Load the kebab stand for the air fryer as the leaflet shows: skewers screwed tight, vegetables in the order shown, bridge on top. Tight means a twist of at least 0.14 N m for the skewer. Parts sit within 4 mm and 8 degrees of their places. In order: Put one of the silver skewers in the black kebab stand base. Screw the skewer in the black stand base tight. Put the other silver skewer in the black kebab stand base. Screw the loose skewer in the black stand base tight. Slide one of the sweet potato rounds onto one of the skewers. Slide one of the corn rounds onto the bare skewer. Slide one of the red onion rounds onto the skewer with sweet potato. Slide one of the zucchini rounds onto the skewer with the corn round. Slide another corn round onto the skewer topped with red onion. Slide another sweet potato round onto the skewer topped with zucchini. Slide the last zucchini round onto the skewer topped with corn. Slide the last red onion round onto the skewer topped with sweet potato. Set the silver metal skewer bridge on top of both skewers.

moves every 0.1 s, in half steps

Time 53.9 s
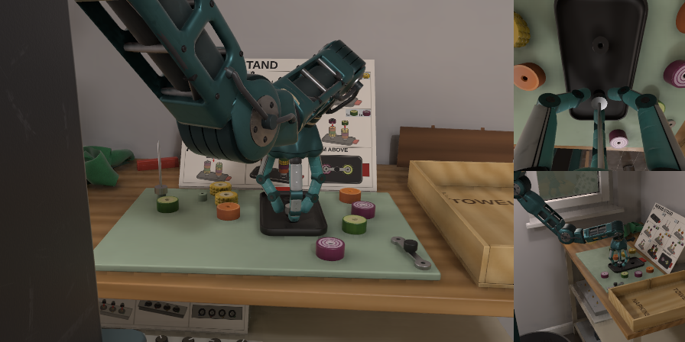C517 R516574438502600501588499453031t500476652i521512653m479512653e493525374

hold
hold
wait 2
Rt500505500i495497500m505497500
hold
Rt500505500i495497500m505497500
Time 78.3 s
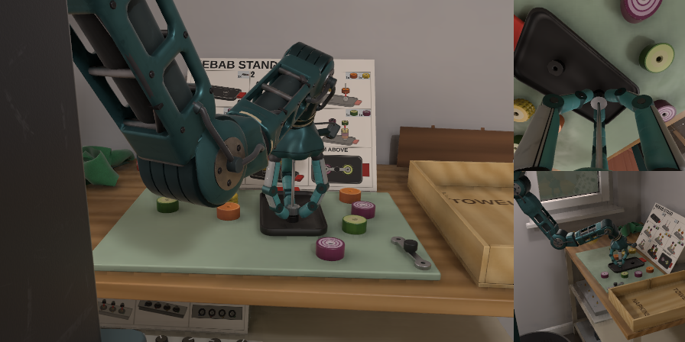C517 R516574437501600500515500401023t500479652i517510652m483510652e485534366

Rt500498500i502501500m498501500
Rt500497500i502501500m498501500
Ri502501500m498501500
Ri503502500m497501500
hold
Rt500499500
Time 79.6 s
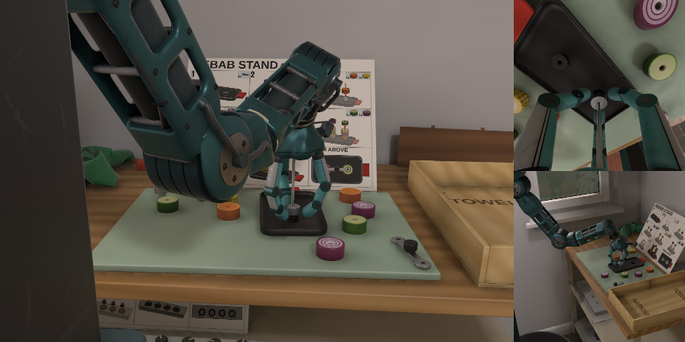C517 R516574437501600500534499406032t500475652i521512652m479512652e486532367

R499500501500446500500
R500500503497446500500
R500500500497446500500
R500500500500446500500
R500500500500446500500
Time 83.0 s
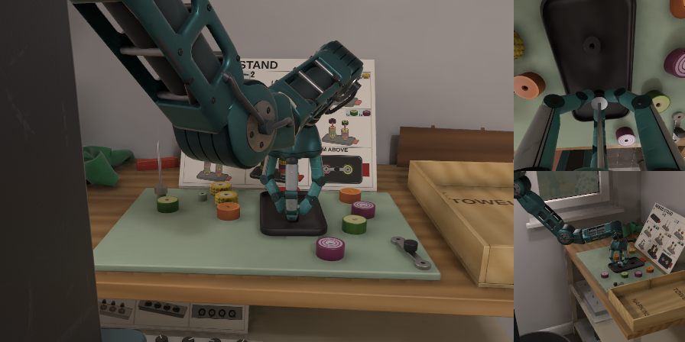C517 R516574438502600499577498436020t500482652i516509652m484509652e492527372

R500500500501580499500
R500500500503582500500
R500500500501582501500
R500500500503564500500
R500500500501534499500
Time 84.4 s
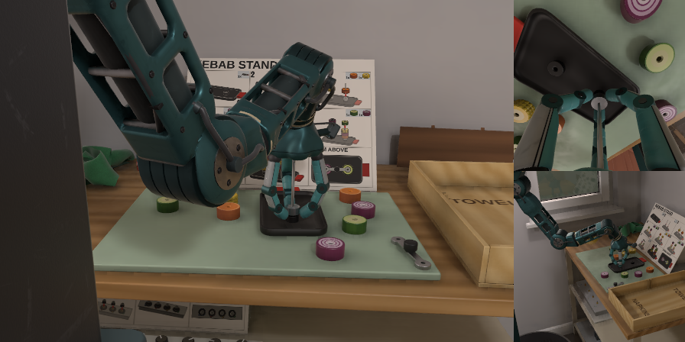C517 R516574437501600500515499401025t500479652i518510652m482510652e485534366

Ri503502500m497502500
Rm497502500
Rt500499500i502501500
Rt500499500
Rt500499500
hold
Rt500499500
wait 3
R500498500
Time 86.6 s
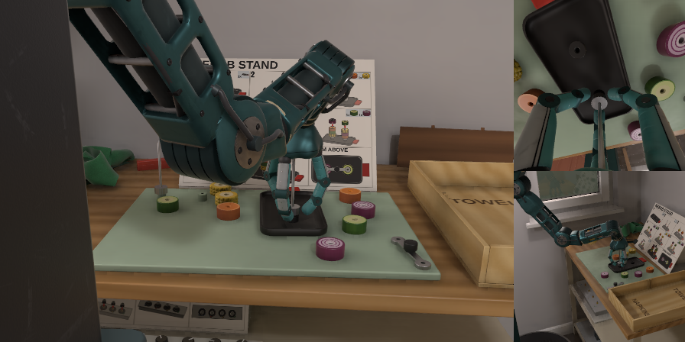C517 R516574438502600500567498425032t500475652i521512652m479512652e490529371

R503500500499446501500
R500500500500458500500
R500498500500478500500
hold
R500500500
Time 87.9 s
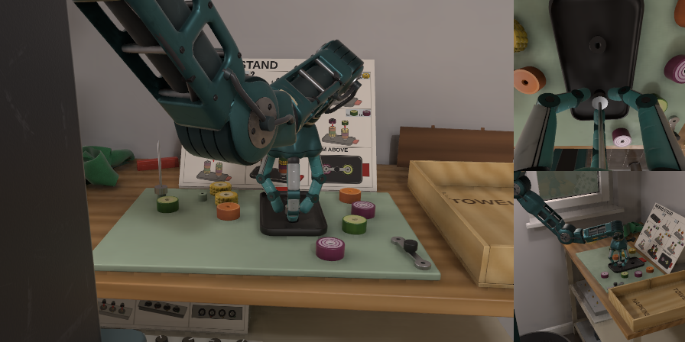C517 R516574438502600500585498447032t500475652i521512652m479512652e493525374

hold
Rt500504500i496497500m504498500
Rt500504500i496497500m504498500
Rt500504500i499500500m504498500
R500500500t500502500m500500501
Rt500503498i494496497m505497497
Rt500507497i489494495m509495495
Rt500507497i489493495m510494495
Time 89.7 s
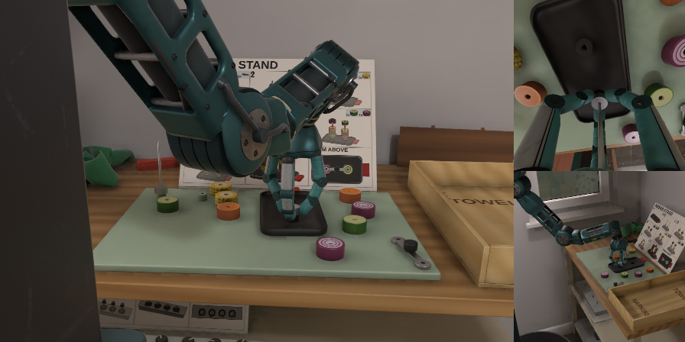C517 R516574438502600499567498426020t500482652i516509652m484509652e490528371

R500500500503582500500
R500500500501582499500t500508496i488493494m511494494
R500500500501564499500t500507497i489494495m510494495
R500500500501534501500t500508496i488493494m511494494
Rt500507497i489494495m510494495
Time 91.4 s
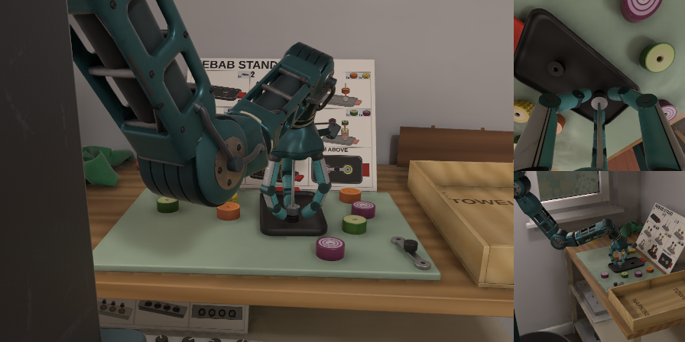C517 R516574437501600500514500401032t500476652i521512652m479512652e485534366

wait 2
R500500500500498500500
R500500500500482500500
R500500500500462500500
R500500500500452500500
R500500500500452500500
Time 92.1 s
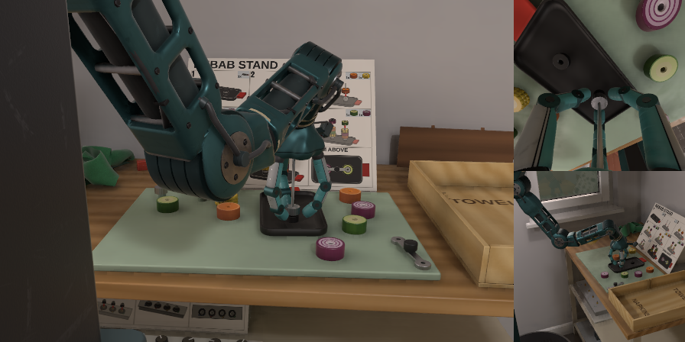C517 R516574437501600500535499406032t500476652i521512652m479512652e487532367

R500500500499452501500
R500500500499454501500
R500500500500470500500
R500500500
hold
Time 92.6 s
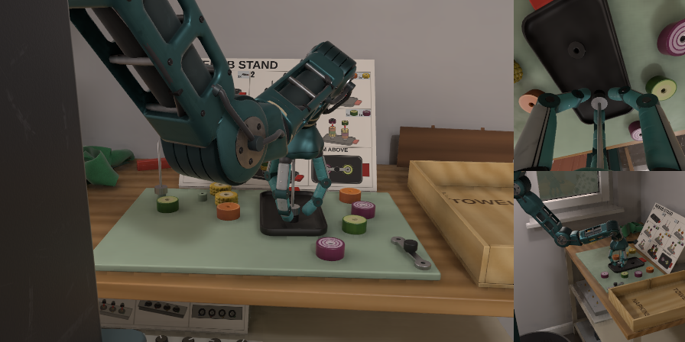C517 R516574438501600500562499421032t500476652i521512652m479512652e490529370

hold
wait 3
Rt500504500i496498500m504497500
hold
Rt500504500i496498500m504497500
Rt500504500i496498500m505497500
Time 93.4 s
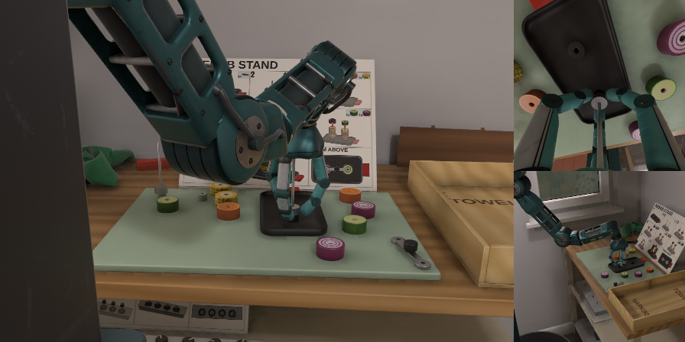C517 R516574438501600500561499421024t500480652i518510652m482510653e490529370

Rt500504500i496498500m502499500
Rt500499500i498499500m500500499
Rt500503498i495497497m506496497
Rt500507497i491495495m511494495
Rt500508497i490494495m511493495
R500500500
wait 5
R500500500500510500500
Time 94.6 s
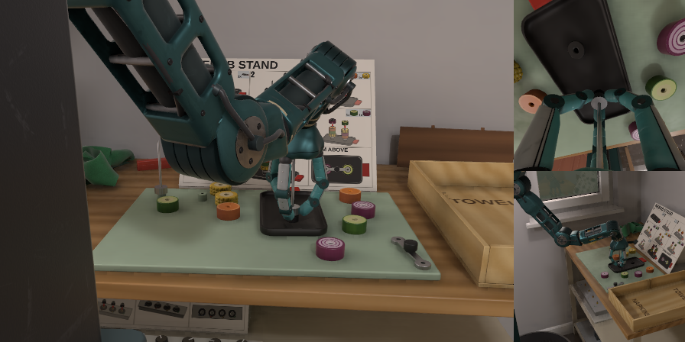C517 R516574437501600500561499421020t500481652i516509652m484509652e490529370

R500500500500528500500
R500500500500544500500
R500500500500548500500
R500500500500550500500
R500500500500550500500
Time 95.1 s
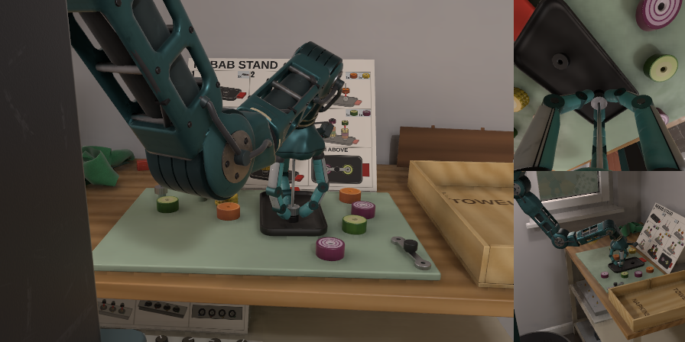C517 R516574437500600499526499404020t500481652i516509652m484509652e487532367

R500500500501538499500
R500500500501518499500
hold
R500500500500500500500
hold
Rt500503499i495497498m505497498
Rt500499500i499500500m501500500
Ri501500500m499500500
Rt500499500i501501500m499501500
Rt500498500i502501500m498501500
Rt500497500i502501500m498501500
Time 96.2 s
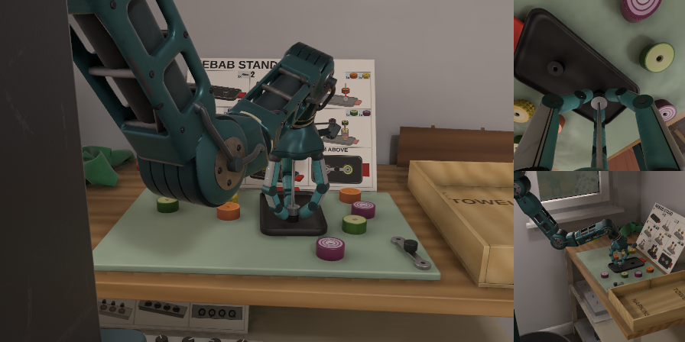C517 R516574437501600500514500401024t500479652i518510653m482510653e485534366

Ri503502500m497502500
Rt500498500
Ri502501500
Rt500499500
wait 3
R500500500500488500500
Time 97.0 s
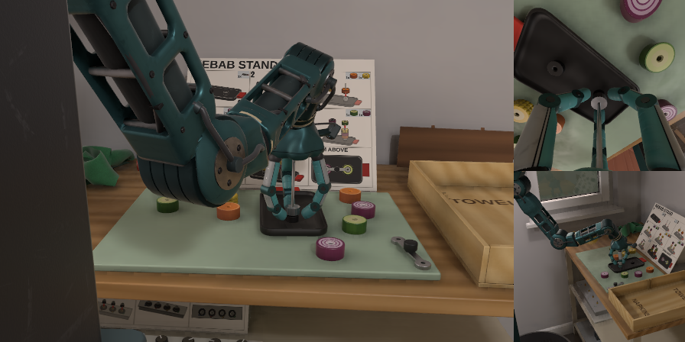C517 R516574437501600500514500401031t500476652i521512653m479512653e485534366

R500500500500468500500
R500500500500452500500
R500500500500446500500
R500500500499446499500
R501500501499446499500
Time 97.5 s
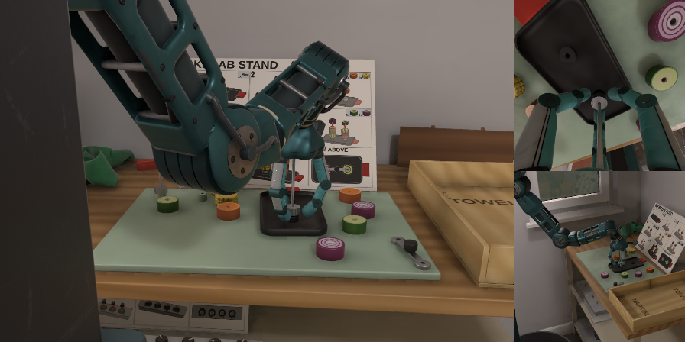C517 R516574437502600500551499414031t500476652i521512653m479512653e488531368

R500500500499446501500
R500500500499446501500
R500500500499446501500
R500500500500458500500
R499500501500478500500
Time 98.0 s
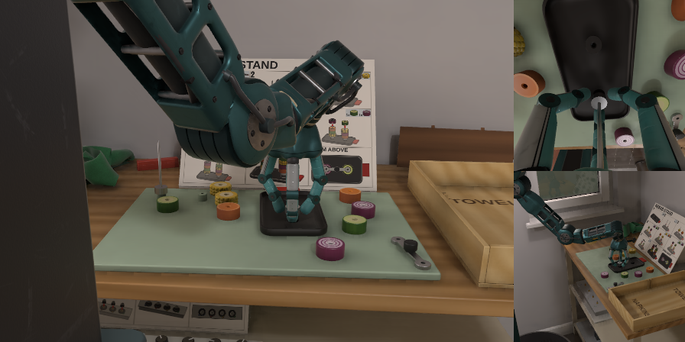C517 R516574438502600500584499445031t500476652i521512653m479512653e493525374

hold
hold
hold
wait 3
Rt500505500i495497500m505497500
hold
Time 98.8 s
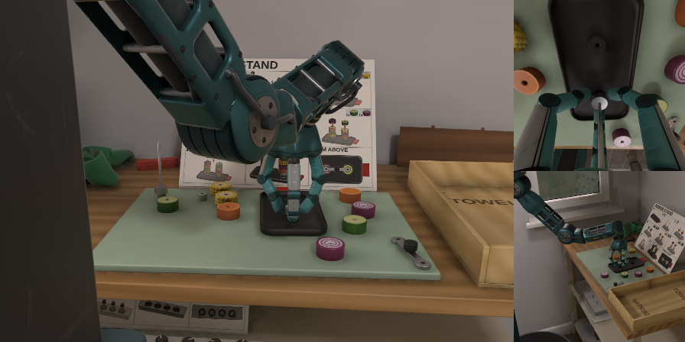C517 R516574438502600500585498447030t500477652i520512653m480512653e493525374

Rt500505500i495497500m505497500
Rt500505500i495497499m506497499
Rt500501500i498499499m503498499
Rt500504498i493496496m508495496
Rt500508495i488493493m513493492
Rt500511495i485491492m515491491
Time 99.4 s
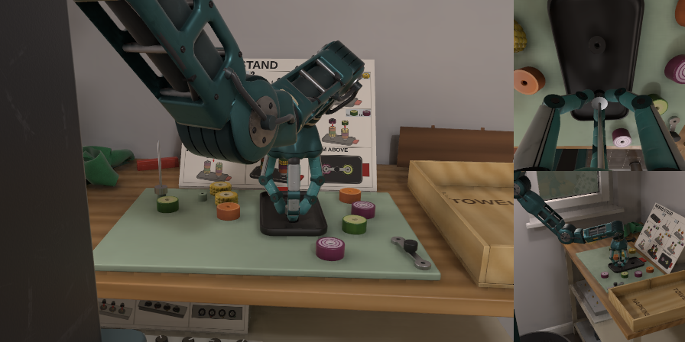C517 R516575438502600499585498447020t500482652i516509652m484509652e493525374

hold
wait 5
R500500500500518500500
R500500500500548500500
R501500499500572500500
R500500500501580501500
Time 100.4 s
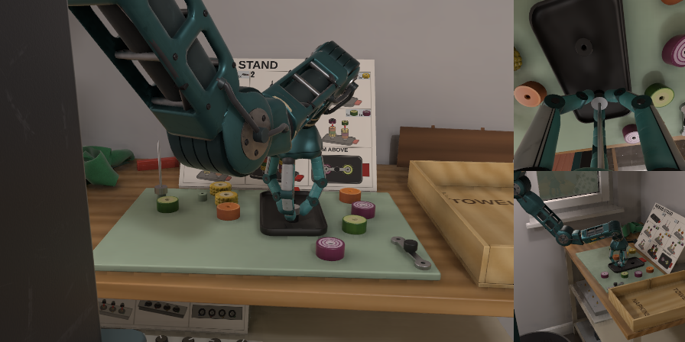C517 R516575438501600499567498425019t500482652i516509652m484509652e491528371

R500500500503582500500
R500500500501582499500
R500498500500564500500
R500498500500534500500
hold
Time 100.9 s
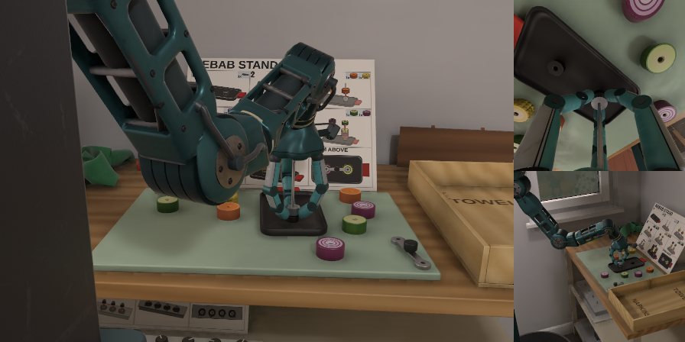C517 R516575437500600499514499401019t500482652i516509652m484509652e485533366

hold
R500500500500500500500t500507497i489494495m511494495
Rt500503499i496498498m504498498
Rt500499500i501500500m499500500
Rt500499500i501501500
Rt500498500i501501500m499501500
Rt500498500i502501500m498501500
Rt500496500i504502500m496502500
hold
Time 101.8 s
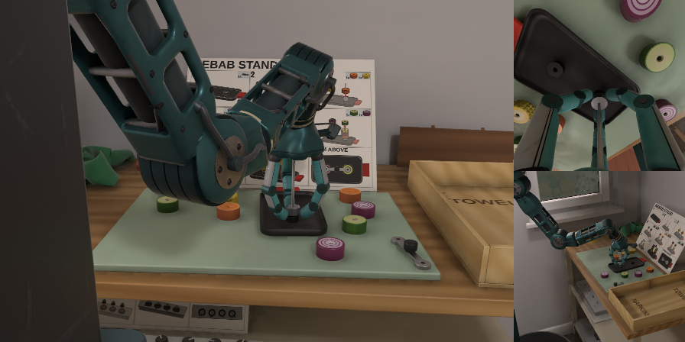C517 R516574437501600499514499401027t500478653i519511653m481511653e485533366

hold
hold
hold
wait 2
R500500500500488500500
R500500500500468500500
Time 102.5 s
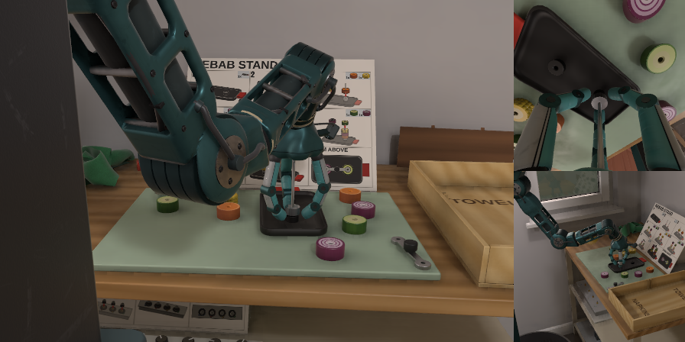C517 R516574437501600499519499402032t500476653i521512653m479512653e485533366

R501500499500452500500
R501500499500446500500
R500500500500446500500
R500500500499446501500
R500500500497446500500
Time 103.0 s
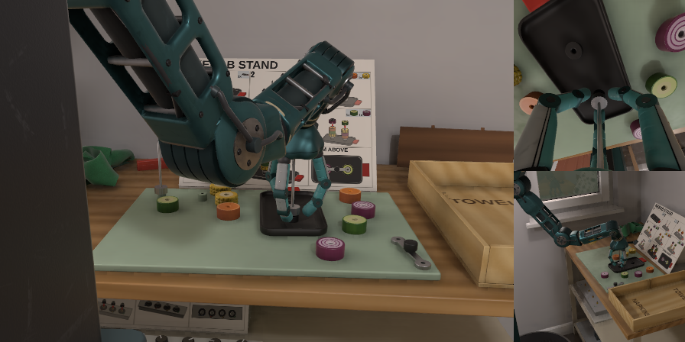C517 R516574437501600499562498422032t500476653i521512653m479512653e489530370

R500500500499446499500
R500500503500446500500
R499500501499458501500
R500500500499478501500
hold
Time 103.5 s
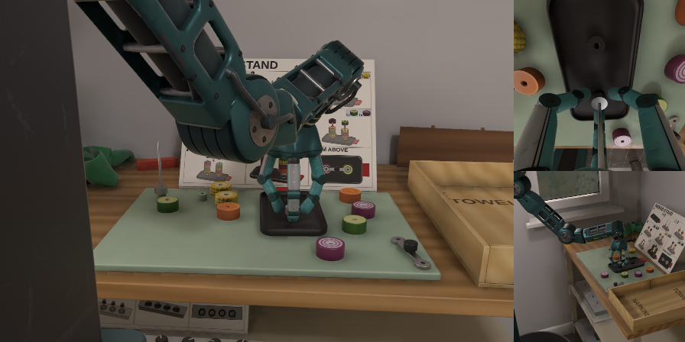C517 R516574438502600499585498447032t500476653i521512653m479512653e493525374

R500500500500500500500
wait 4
Rt500505500i495497500m506497500
hold
Rt500505500i495497500m506497500
Rt500505500i495497499m506497499
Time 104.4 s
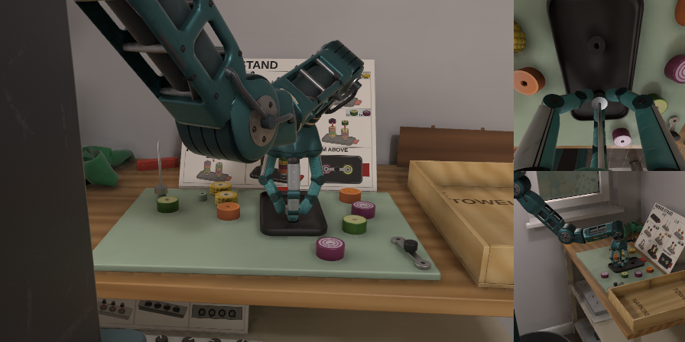C517 R516574438502600499585498447022t500480653i517510653m483510654e493525374

Rt500501499i498499499m503498498
Rt500505497i493496496m508495495
Rt500509495i488493493m513492492
Rt500511495i485492492m516491492
hold
hold
Rt500509496i488493494m513493493
Rt500507497i490494495m511494494
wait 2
R500500500500518500500
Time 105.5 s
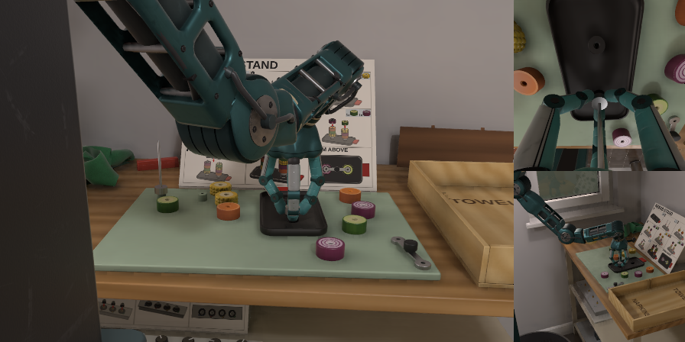C517 R516575438502600499584498446020t500481652i516509652m484509653e493525374

R500500500500548500500
R500500500500572500500
R500500500503580500500
R500500500503582500500
R499500499501582499500t500509496i488493494m513492493
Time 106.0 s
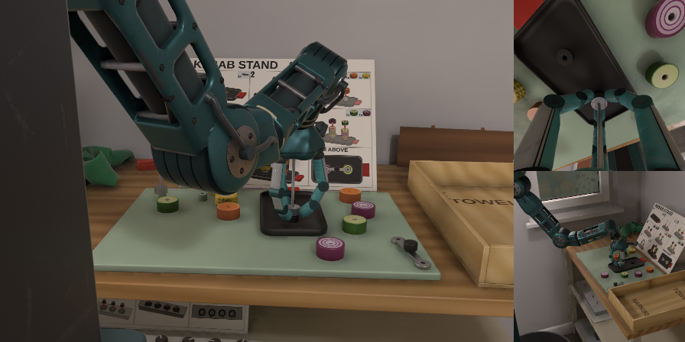C517 R516575437501600499535499406020t500481652i516509652m484509653e488531368

R500500500500564500500t500508497i490494495m512493494
R500500500501534501500t500509496i488493494m513493493
Rt500508497i490494495m511493494
Rt500507497m511494495
hold
R500500500500500500500t500504499i495497498m506497498
Rt500501500i499500500m501500500
Rt500499500i501500500m499500500
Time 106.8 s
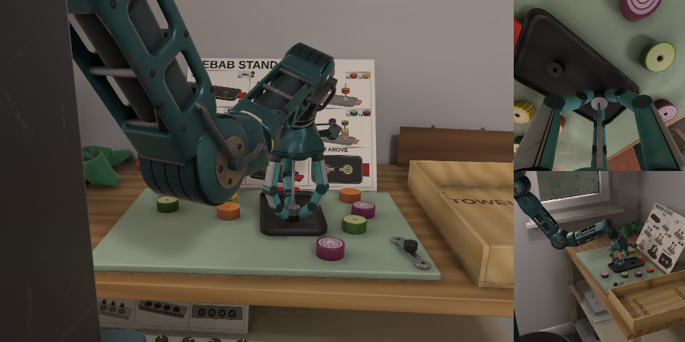C517 R516574437500600499513499401022t500481653i517510653m483510653e485533366

Rt500498499i501501499m499501499
Rt500498499i502501499m498501499
Rt500497500i502501500m498501500
Ri503502500m497502500
Rt500498500m497502500
Ri502501500
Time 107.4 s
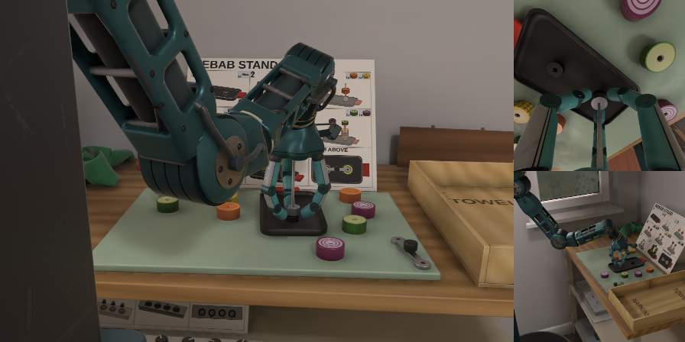C517 R516575437500600499513499401030t500477652i520512652m479512653e485533366

Rt500499500
hold
hold
R500500500
R500498500
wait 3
R500500500500488500500
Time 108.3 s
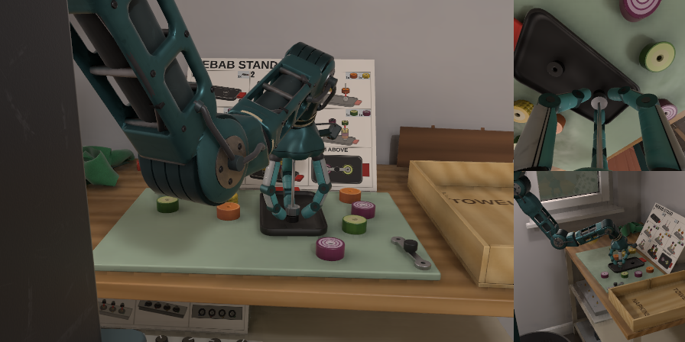C517 R516574437500600499513499401032t500476652i521512652m479512653e485533366

R500500500500468500500
R500500500500452500500
R500500500500446500500
R500500503500446500500
R501500501499446501500
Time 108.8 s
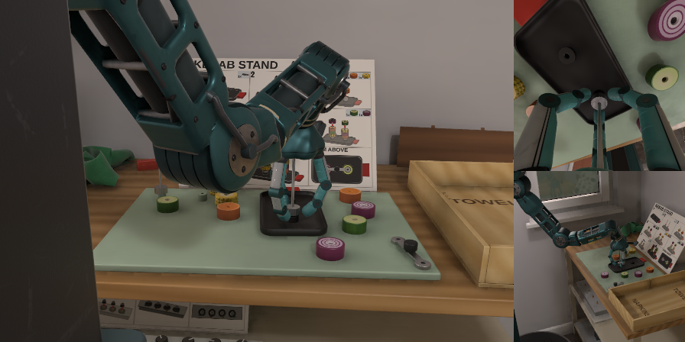C517 R516574438501600499550499413032t500476652i521512652m479512653e489530369

R500500500497446500500
R499500499499446499500
R499500501500446500500
R500498500499458501500
R500500500499478501500
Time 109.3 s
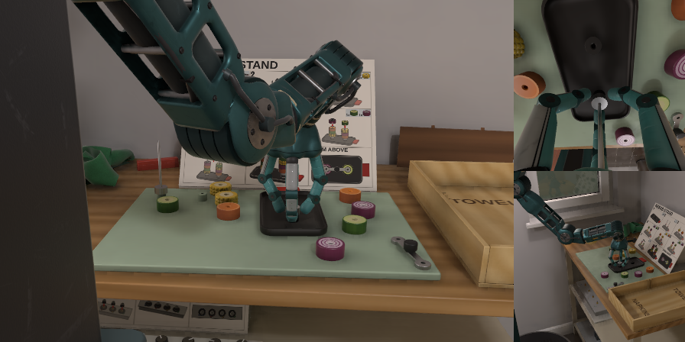C517 R516574438501600498583498444032t500476652i521512652m479512653e493525374

hold
R499500499
hold
hold
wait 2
Rt500504500i496498500m505497500
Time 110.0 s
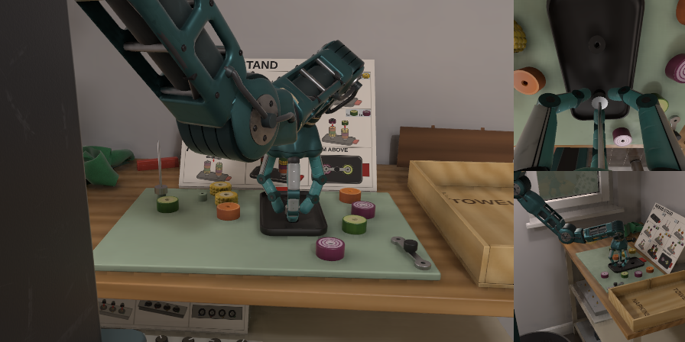C517 R516574438501600498585498447031t500476652i521512652m479512653e493524375

hold
Rt500504500i496498500m505497500
Rt500504500i496498500m505497499
Rt500504500i501500500m505497500
Rt500501499i497498498m504498498
Rt500505497i492495496m508495495
Rt500507496i490494495m510494494
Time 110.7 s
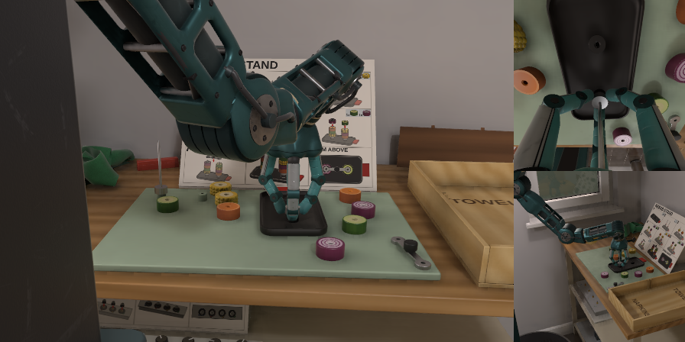C517 R516574437501600498585498447021t500481652i517510652m484509653e493524375

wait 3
Ri490494496m510494495
hold
Rt500507497i490494495
Rm511494494
hold
Rt500508497i489494495
Rm512493494
hold
Rt500508496i488493494
hold
R500500500500506500500t500509496m513493493
R500500500500532500500
R500500500500562500500i487493493m513492493
R500500500503578500500
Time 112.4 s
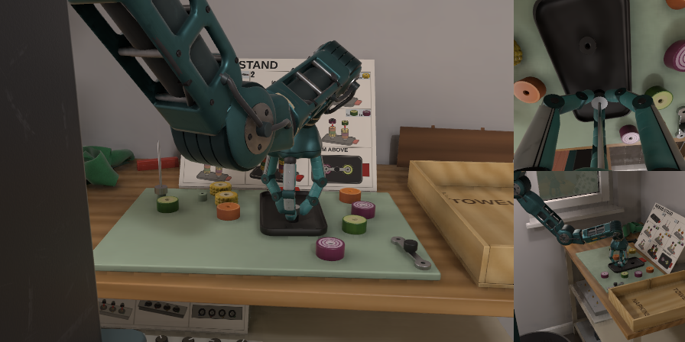C517 R516574437501600498571498430020t500482652i516509652m485509652e491527372

R500500500503582500500
R500500500501582499500
R500500500500576500500
R500498500501550501500
hold
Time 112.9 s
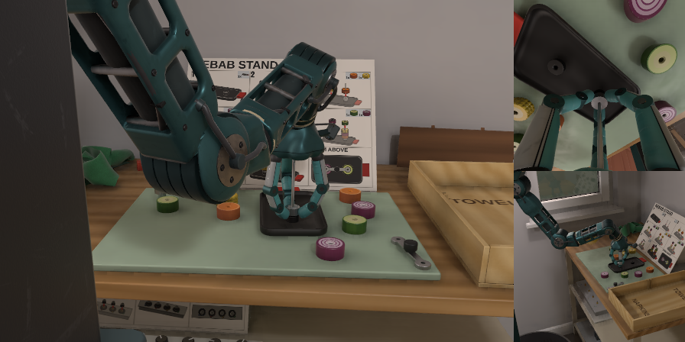C517 R516574437499600499515499401020t500482652i516509652m485509652e485533366

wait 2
R500500500500500500500t500505498i494496497m507496497
Rt500501500i499500500m501500500
Rt500499500i501500500m499500500
Rt500498500i501501500m499501500
Rt500498499i502501499m498501499
Rt500497500i502501500
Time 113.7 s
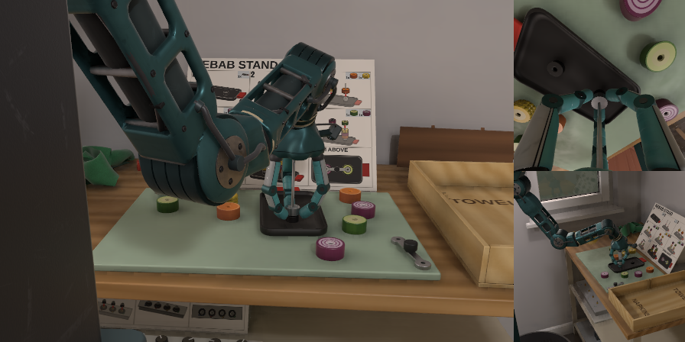C517 R516574437499600499513499401024t500479652i518510652m483510653e485533366

Rt500498500i502501500m498501500
Rm497502500
Rt500499500i502501500
Rt500498500
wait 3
R500500500500498500500
R500500500500480500500
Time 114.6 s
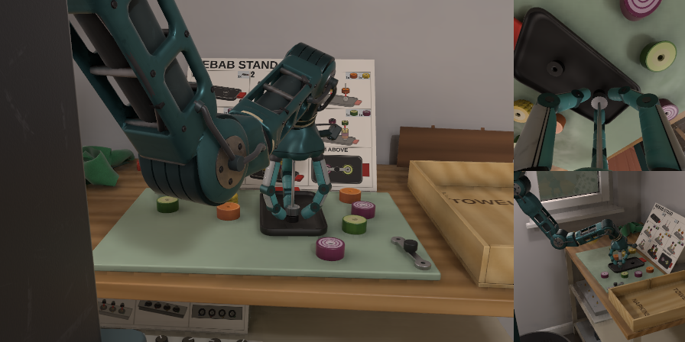C517 R516574437499600499514499401032t500475652i521512652m479512652e485533366

R500500500500462500500
R500500500500454500500
R500500500500452500500
R501500501500450500500
R500500500499454501500
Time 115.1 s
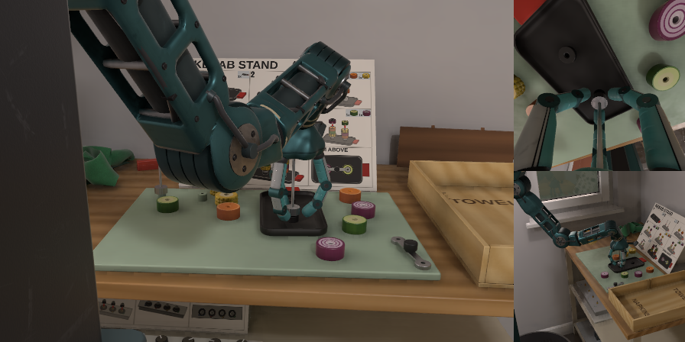C517 R516575437500600499546499411032t500475652i521512652m479512652e489530369

R500500500499470501500
R500500500
hold
hold
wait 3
Rt500504500i497498500m504498500
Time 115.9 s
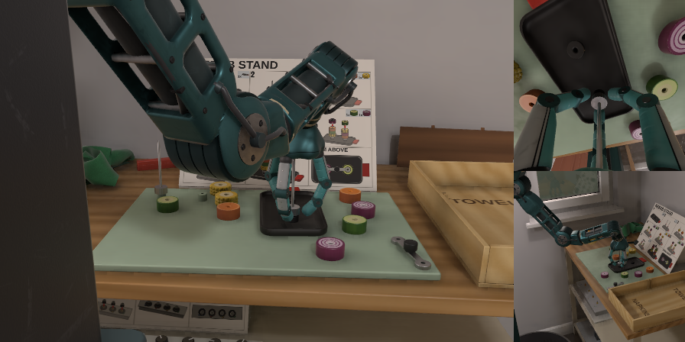C517 R516574437500600498561499421032t500475652i521512652m479512652e490529370

hold
Ri497498500
Rt500504500i497498500m504498500
Ri497498500m504498500
Rt500499500i497498500m501499500
Rt500502499i498499499m503498498
Rt500506497i493496496m508495496
Rt500508497i491495495m510494495
hold
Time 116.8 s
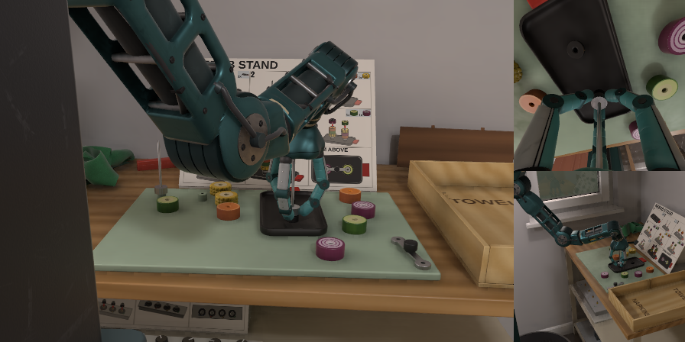C517 R516575437500600498561499421020t500481652i516509652m484509652e490529370

hold
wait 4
R500500500500510500500
R500500500500530500500
R500500500501544499500
R500500500501548499500
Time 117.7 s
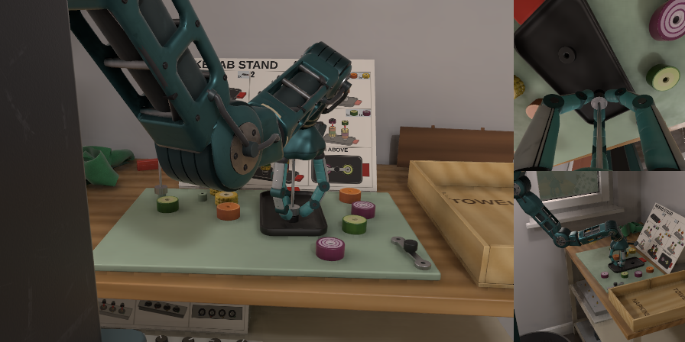C517 R516575437499600499542499409020t500481652i516509652m484509652e489530369

R500500500500548500500
R500500500500550500500
R500500500501538499500
R500500500501520499500
hold
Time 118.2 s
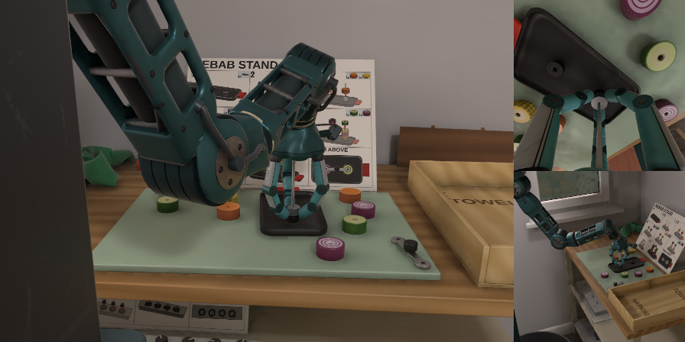C517 R516575437499600499513499401020t500481652i516509652m484509652e485533366

hold
R500500500500500500500t500505498i494496497m507496497
Rt500502499i498499499m502499499
Rt500499500i501500500m499500500
Rt500499500i501501500m499501500
Rt500498500i501501500m499501500
Rt500498500i502501500m498501500
Rt500497500i502501500m498501500
Rt500498500m497502500
Ri502501500
Rt500499500m498501500
hold
